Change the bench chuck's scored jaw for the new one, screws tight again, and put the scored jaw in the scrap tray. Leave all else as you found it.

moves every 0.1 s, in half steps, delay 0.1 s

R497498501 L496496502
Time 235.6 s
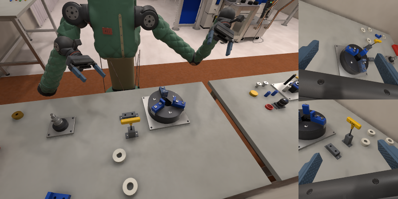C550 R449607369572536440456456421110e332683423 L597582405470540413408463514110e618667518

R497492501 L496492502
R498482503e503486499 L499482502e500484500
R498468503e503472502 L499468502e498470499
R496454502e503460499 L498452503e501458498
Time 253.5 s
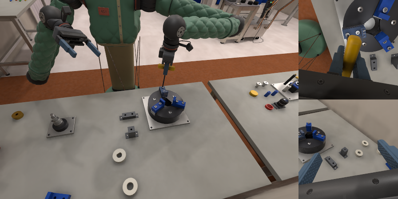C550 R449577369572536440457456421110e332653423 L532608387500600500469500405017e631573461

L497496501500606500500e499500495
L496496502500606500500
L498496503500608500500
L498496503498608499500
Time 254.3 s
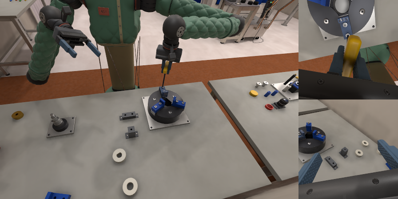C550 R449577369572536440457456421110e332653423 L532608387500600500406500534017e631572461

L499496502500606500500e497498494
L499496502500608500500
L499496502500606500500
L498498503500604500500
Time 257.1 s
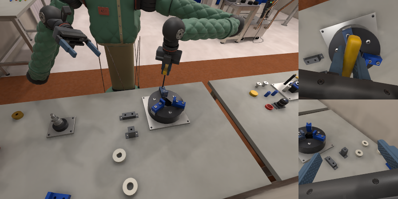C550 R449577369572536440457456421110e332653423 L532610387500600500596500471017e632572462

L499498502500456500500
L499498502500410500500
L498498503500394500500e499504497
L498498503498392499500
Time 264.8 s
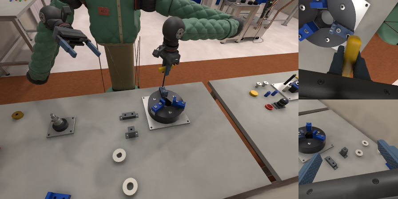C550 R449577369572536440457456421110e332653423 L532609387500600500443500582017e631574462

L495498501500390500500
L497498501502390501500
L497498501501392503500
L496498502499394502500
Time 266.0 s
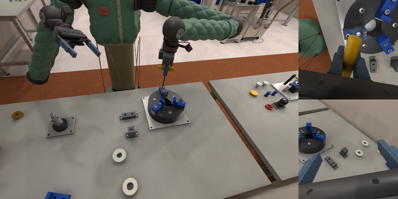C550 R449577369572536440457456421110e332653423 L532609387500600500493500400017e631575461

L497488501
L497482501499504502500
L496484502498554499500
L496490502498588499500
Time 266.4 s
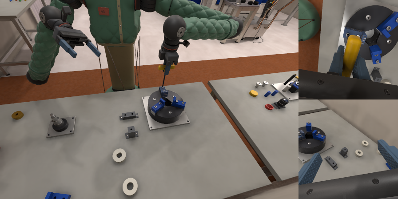C550 R449577369572536440457456421110e332653423 L532607387500600500517500401017e631575461

L496494502500604500500e499498495
L497496501500606500500
L499496502500606500500
L498498503500606500500
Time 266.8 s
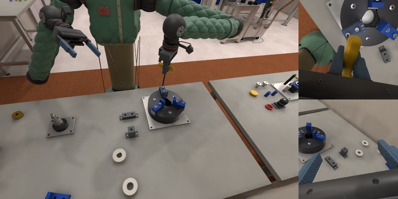C550 R449577369572536440457456421110e332653423 L532607387500600500443500418017e631574461

L496498502500606500500e500498496
L496496502500606500500
L496494502500606500500
L498496503499606502500
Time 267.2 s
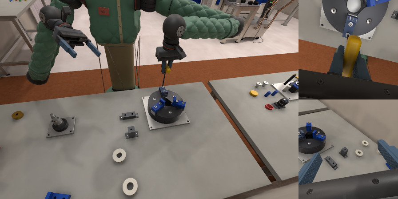C550 R449577369572536440457456421110e332653423 L532607387500600500401500484017e631574461

L498498503499608502500
L498496503498604499500e497498494
L496496502498608499500
L499496502500606500500
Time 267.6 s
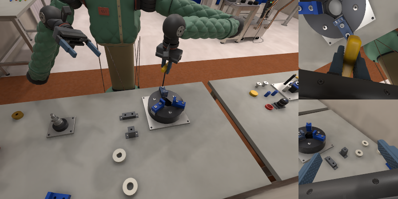C550 R449577369572536440457456421110e332653423 L532607387500600500420500560017e631574461

L499498502500608500500
L499496502500604500500
L498496503500606500500e497498494
L498496503500608500500
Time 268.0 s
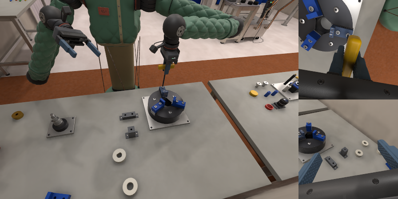C550 R449577369572536440457456421110e332653423 L532607387500600500487500599017e631574461

L499496502500608500500
L499498502500608500500
L499496502500606500500
L499496502500606500500e497498494
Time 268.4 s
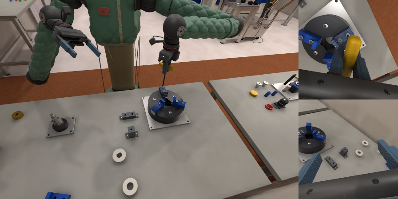C550 R449577369572536440457456421110e332653423 L532607387500600500564500577017e631574461

L497496501500606500500
L497496501500606500500
L497498501500608500500
L499498502500600500500
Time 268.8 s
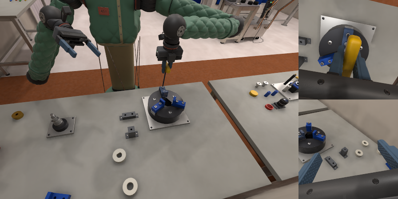C550 R449577369572536440457456421110e332653423 L532607387500600500600500508017e631573461

L499500502498562499500e499502497
L497504501498524499500
L496506502
L496506502
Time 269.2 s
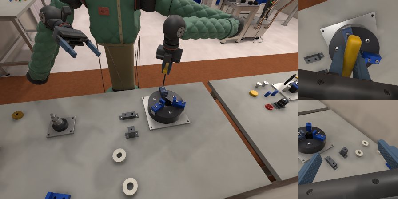C550 R449577369572536440457456421110e332653423 L532608387500600500595500470017e631573462

L499504502
hold
hold
hold
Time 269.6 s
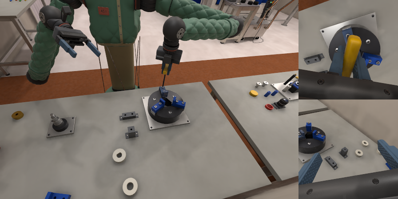C550 R449577369572536440457456421110e332653423 L532609387500600500595500470017e631574462

L497498501500454500500
L496498502500408500500
L496498502500394500500e499498495
L496498502500394500500
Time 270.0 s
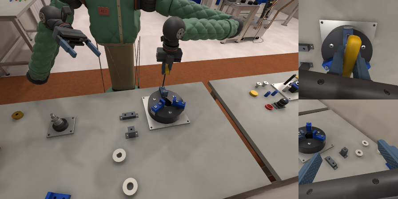C550 R449577369572536440457456421110e332653423 L532609387500600500599500513017e631574462

L496498502500390500500
L496498502500390500500
L496498502500390500500
L496498502500392500500
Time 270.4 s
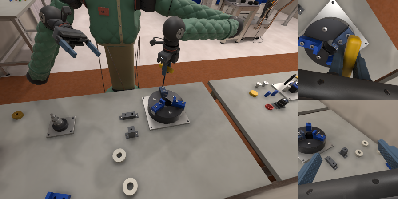C550 R449577369572536440457456421110e332653423 L532609387500600500558500581017e631574462

L496498502500390500500e497502494
L496498502500392500500
L496498502500392500500
L496498502500392500500
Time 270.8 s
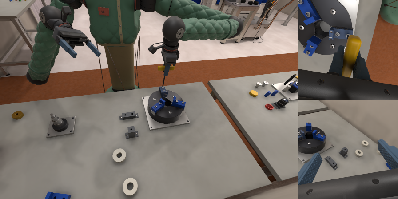C550 R449577369572536440457456421110e332653423 L532609387500600500480500598017e631574461

L496498502500392500500
L496496502500392500500e497504494
L496496502499394502500
L496496502499394502500
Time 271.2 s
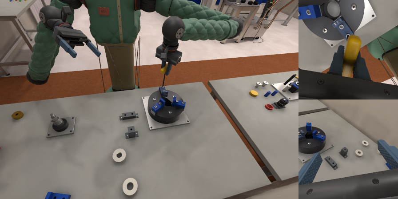C550 R449577369572536440457456421110e332653423 L532609387500600500415500552017e631575461

L497496501500390500500e499502495
L496496500502392501500
L497496501499392502500
L497496501499392502500
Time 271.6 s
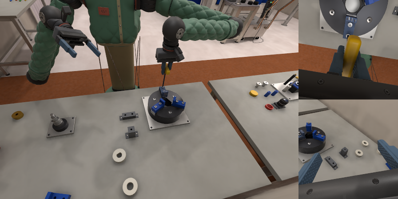C550 R449577369572536440457456421110e332653423 L532609387501600500404501473017e631575461

L497496501499392502500e498504496
L497496501500394500500
L497496501500390500500
L497496501497390501500
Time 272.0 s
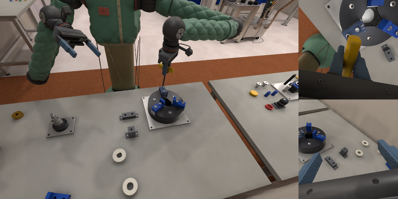C550 R449577369572536440457456421110e332653423 L532609387500600501454501411017e631576461

L497496501497392501500e498498496
L499496502499400502500
L497488501499446502500
L497480501498502499500
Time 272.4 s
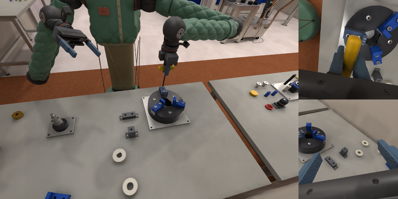C550 R449577369572536440457456421110e332653423 L532609387500600500525500403017e631575461

L495484501498554499500
L496492502500590500500
L498496503500604500500
L499496502500608500500
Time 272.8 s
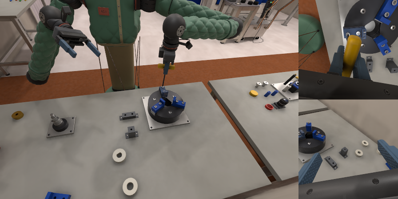C550 R449577369572536440457456421110e332653423 L532607387500600500479500402017e631575461

L497496501500604500500e499500495
L495496501500608500500
L496496502500608500500
L498498503500606500500
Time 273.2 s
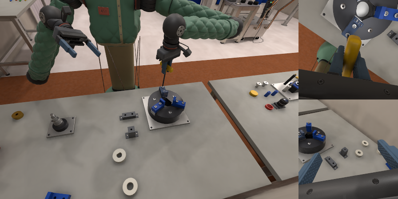C550 R449577369572536440457456421110e332653423 L531607387500600500415500447017e631575461

L498496503499606502500e498498496
L496496502499604502500
L498496503500606500500
L498496503498608499500
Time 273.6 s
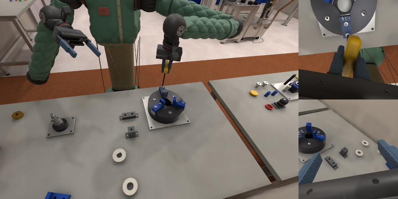C550 R449577369572536440457456421110e332653423 L531607387499600500403499523017e631575461

L498496503500608500500
L498496503500606500500e497498494
L499498502500606500500
L499496502500606500500
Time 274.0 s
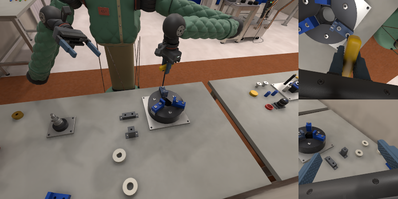C550 R449577369572536440457456421110e332653423 L532607387500600500449500586017e631575461

L499496502500608500500
L499496502500608500500e497500494
L498498503500606500500
L496496502500604500500
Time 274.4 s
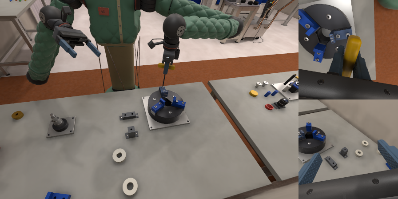C550 R449577369572536440457456421110e332653423 L532607387500600500528500596017e631574461

L497496501500606500500
L499496502500606500500e497498494
L499496502500608500500
L499496502500608500500
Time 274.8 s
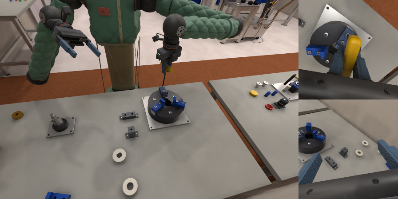C550 R449577369572536440457456421110e332653423 L532607387500600500588500547017e631574461

L497496501500608500500
L497498501500600500500e497500494
L497502501500564500500
L499504502
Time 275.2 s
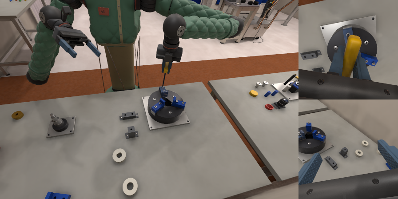C550 R449577369572536440457456421110e332653423 L532607387500600500597500475017e631574461

L499506502
L497506501500500500500
hold
hold
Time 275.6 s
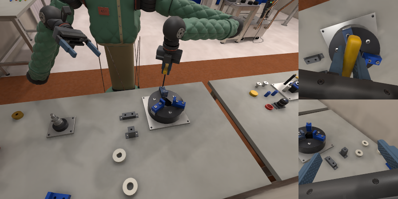C550 R449577369572536440457456421110e332653423 L532609387500600501596500471017e631574461

hold
L498496503498456499500
L498496503498410499500
L498496503500394500500
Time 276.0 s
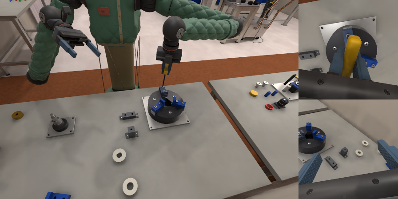C550 R449577369572536440457456421110e332653423 L532609387500600500600500493017e631575461

L498496503500392500500
L496496502500392500500e499498495
L496496502500392500500
L496496502500392500500
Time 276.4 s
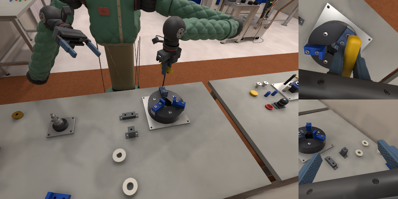C550 R449577369572536440457456421110e332653423 L532609387500600500574500568017e631575462

L496496502500392500500
L496496502500392500500
L496496502500392500500
L496496502500392500500e497502494
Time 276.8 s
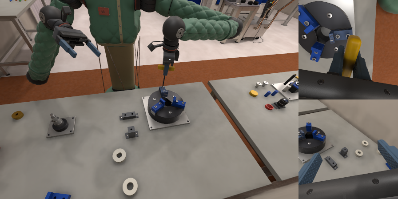C550 R449577369572536440457456421110e332653423 L532609387500600500502500600017e631576461

L496496502500392500500
L496496502500392500500
L496496502502392501500
L496496502501392503500e498504496
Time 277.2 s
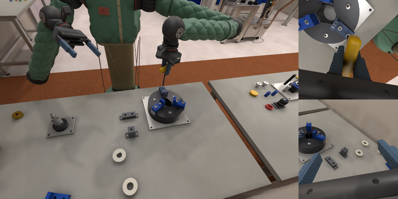C550 R449577369572536440457456421110e332653423 L532609387501600500428500570017e631576461

L496496502499392502500
L495496501500392500500
L496496500502390501500e494504490
L497496501501390503500
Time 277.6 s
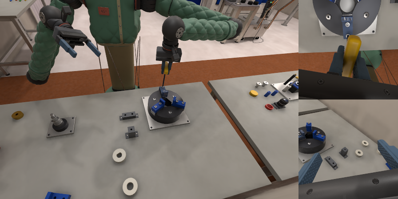C550 R449577369572536440457456421110e332653423 L532609387501600500400501495017e631576461

L497496501499394502500
L497496501499392502500
L497496501499390502500e498502496
L497496501499394502500
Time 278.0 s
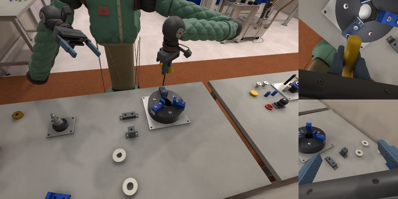C550 R449577369572536440457456421110e332653423 L532609387500600500435500424017e631577461

L499496502500392500500
L499498502500390500500
L499498502500400500500
L499496502500440500500e497498494
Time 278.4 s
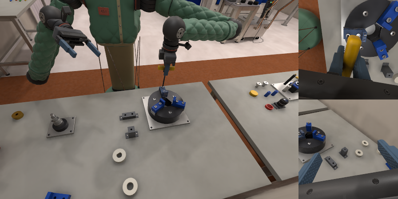C550 R449577369572536440457456421110e332653423 L532609387500600500511500401017e631577461

L497496501500480500500
L496496502500496500500
hold
hold
L499488502
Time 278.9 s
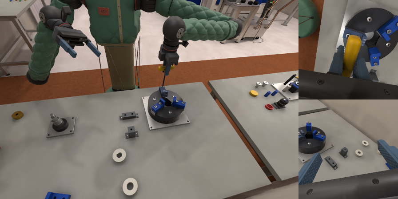C550 R449577369572536440457456421110e332653423 L532609387500600500529500404017e631576461

L499478502
L497478501500510500500
L497482501500522500500
L497488501500542500500
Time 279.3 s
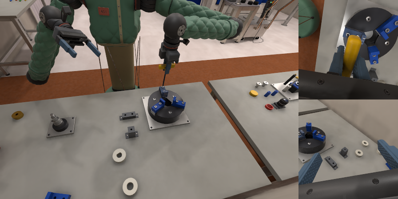C550 R449577369572536440457456421110e332653423 L532606387500600500526500403017e631576461

L498492499498560499500
L498494499498576499500
L499494497500588500500
L499496497500594500500
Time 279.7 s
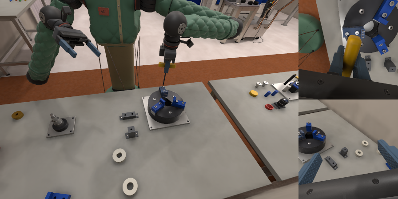C550 R449577369572536440457456421110e332653423 L532604386500600500484500401017e631576460

L499496497500596500500e499500495
L498496499500594500500
L498496499498596499500
L498498499498596499500
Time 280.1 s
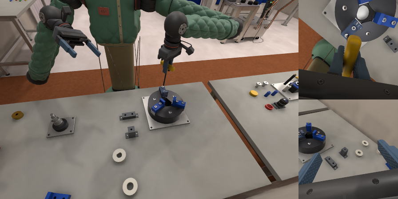C550 R449577369572536440457456421110e332653423 L532604385500600500422500437017e630575460

L499498497500596500500e499502495
L499498497500596500500
L498498496500594500500
L498498496500598500500
